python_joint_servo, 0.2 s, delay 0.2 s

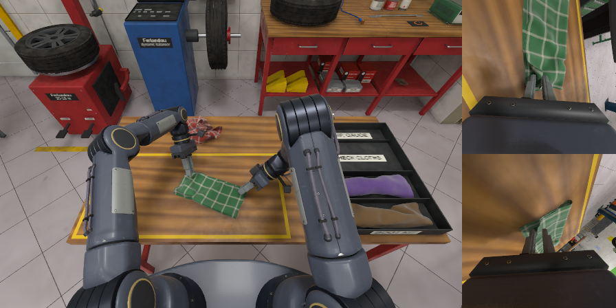R joints -22 67 -37 97 69 65 71, 441 -44 29, -18 68 -71, -78 34 53, 13. L joints 12 78 22 46 -26 97 -93, 520 164 32, -61 -20 -77, -78 34 53, 13. Torso joints 569. Base. Head 0 52. Camera 50 1 756, 61 0 -79, 0 -100 0
right.servo_j([-0.386, 1.163, -0.654, 1.689, 1.210, 1.129, 1.240])
right.gripper.move(0.013)
left.servo_j([0.206, 1.361, 0.382, 0.794, -0.449, 1.699, -1.626])
left.gripper.move(0.013)
torso.move(0.569)
base.move(0.000, 0.000, 0.000)
head.move(0.001, 0.909)

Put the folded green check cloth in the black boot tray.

right.servo_j([-0.459, 1.052, -0.733, 1.724, 1.137, 1.095, 1.263])
right.gripper.move(0.030)
left.servo_j([0.170, 1.264, 0.384, 0.831, -0.485, 1.648, -1.647])
left.gripper.move(0.030)
